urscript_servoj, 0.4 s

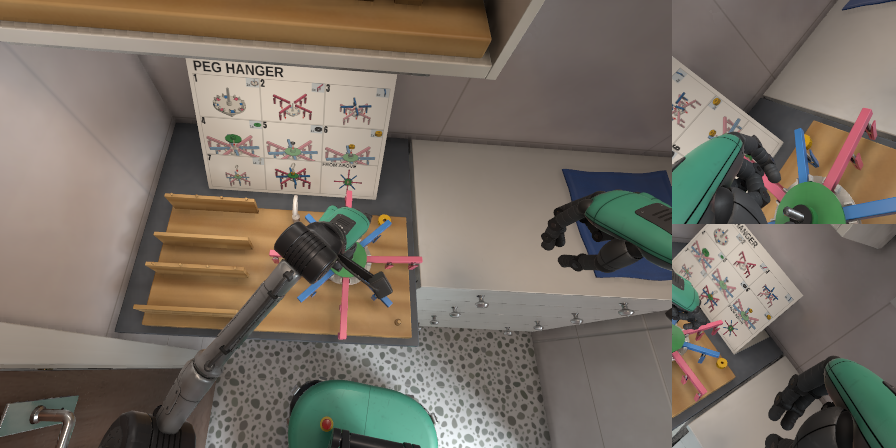R joints 107 49 -88 115 -97 69 -140, 449 -67 360, -1 0 -100, 86 50 0, 10, tips 15 34 124, 24 59 125, 7 59 125, -10 40 66, -21 39 59. L joints 20 41 -19 115 44 -77 14, 471 193 154, -3 -6 -100, -94 35 1, 23, tips 16 -21 106, 17 -74 108, 6 -44 74, -10 -40 66, -22 -39 59. Torso joints 396. Base. Camera 256 215 747, 40 2 -92, 18 -98 6
servoj([1.8605, 0.8519, -1.5326, 2.0129, -1.6973, 1.2068, -2.4367]) # right
rq_move(229) # right
set_thumb([0.015, 0.034, 0.124]) # right
set_index([0.024, 0.059, 0.125]) # right
set_middle([0.007, 0.059, 0.125]) # right
set_ring([-0.010, 0.040, 0.066]) # right
set_little([-0.021, 0.039, 0.059]) # right
servoj([0.3406, 0.7141, -0.3319, 2.0101, 0.7689, -1.3419, 0.2388]) # left
rq_move(193) # left
set_thumb([0.016, -0.021, 0.106]) # left
set_index([0.017, -0.074, 0.108]) # left
set_middle([0.006, -0.044, 0.074]) # left
set_ring([-0.010, -0.040, 0.066]) # left
set_little([-0.022, -0.039, 0.059]) # left
set_torso([0.396])
set_base([0.000, 0.000, 0.0000])

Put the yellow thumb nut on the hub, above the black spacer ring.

servoj([1.8607, 0.8527, -1.5324, 2.0139, -1.6972, 1.2068, -2.4364]) # right
rq_move(230) # right
set_little([-0.021, 0.039, 0.060]) # right
servoj([0.6586, 0.5758, -0.4806, 1.6492, 0.9819, -1.3566, -0.2264]) # left
rq_move(191) # left
set_thumb([0.017, -0.020, 0.107]) # left
set_little([-0.021, -0.039, 0.060]) # left
